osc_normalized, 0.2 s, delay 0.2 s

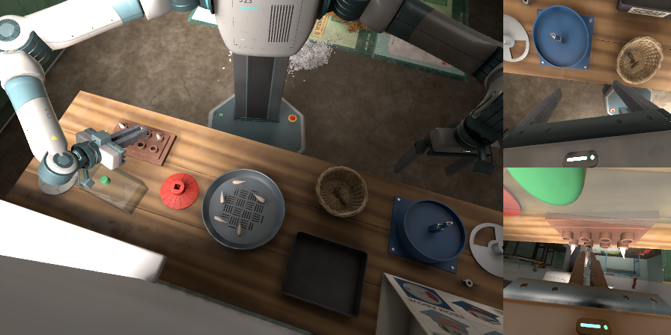R 399 -363 73, -73 42 -54, -50 -86 0, 11. L 521 432 159, 0 0 -100, 0 -100 0, 128. Base. Camera 847 -25 851, -40 1 -91, -4 100 2

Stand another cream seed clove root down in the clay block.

[-0.001, 0.006, -0.037, 0.000, 0.000, 0.000, 0.87, 0.000, 0.000, 0.000, 0.000, 0.000, 0.000, -1.00, 0.000, 0.000, 0.000]
